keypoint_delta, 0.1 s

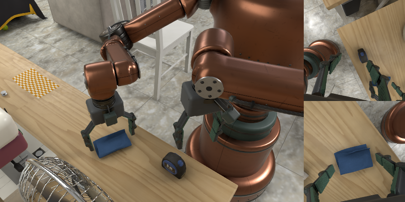R -137 689 514, 0 100 0, 90 -1 44, 128. L 113 550 414, 0 100 0, -97 -1 -25, 85. Camera 1466, -1 71 71, 100 1 0

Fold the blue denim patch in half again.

R499514500500501498499501501 L500500500
